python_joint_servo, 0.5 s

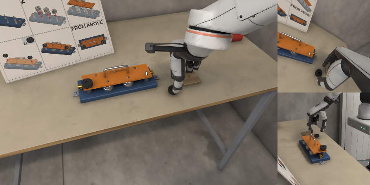R joints -16 4 132 -68 30 83, 553 70 54, 0 0 -100, 92 -39 0, 27, tips 21 33 176, 22 100 178, 9 62 105, -14 57 94, -30 55 84. Torso joints 465. Camera 139 359 507, 65 -25 -72, -36 -93 0
arm.servo_j([-0.273, 0.070, 2.308, -1.178, 0.516, 1.445])
arm.gripper.move(0.027)
arm.move_thumb(0.021, 0.033, 0.176)
arm.move_index(0.022, 0.100, 0.178)
arm.move_middle(0.009, 0.062, 0.105)
arm.move_ring(-0.014, 0.057, 0.094)
arm.move_little(-0.030, 0.055, 0.084)
torso.move(0.465)

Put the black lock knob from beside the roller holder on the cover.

arm.servo_j([-0.274, 0.079, 2.311, -1.205, 0.511, 1.478])
arm.move_index(0.021, 0.101, 0.178)
